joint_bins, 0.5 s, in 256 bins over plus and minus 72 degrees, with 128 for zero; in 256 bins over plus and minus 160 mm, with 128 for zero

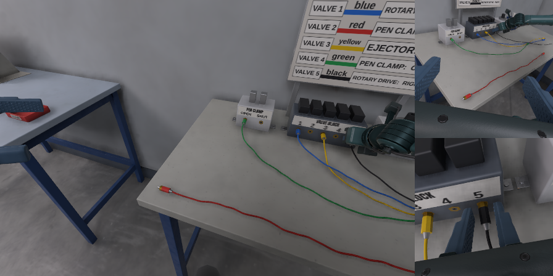R joints 76 72 -88 95 -141 48 64, 593 -467 899, 73 -25 -63, -32 -95 1, 27. L joints 18 38 38 131 -67 93 -19, 336 255 1131, 44 -87 -23, -90 -44 -6, 110. Torso joints 342. Base. Head 0 38. Camera 116 0 1282, 79 0 -62, 0 -100 0

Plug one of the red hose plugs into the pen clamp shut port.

130 141 131 151 132 132 123 62 128 128 128 128 128 128 128 255 128 128 128 128 128 128
